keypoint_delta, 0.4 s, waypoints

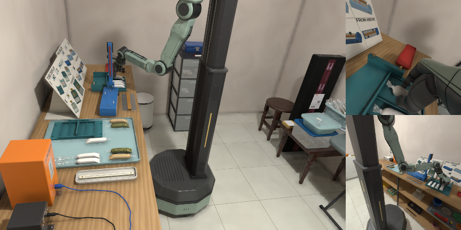R -394 774 1913, -21 98 -6, -19 2 98, 8, tips 20 38 149, 21 75 150, 8 54 76, -13 51 67. Base. Camera 836, 5 50 87, 100 -9 0

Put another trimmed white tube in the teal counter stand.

R496506497503500510505500494t502521493i503481494m500500500r500500500 B500500500
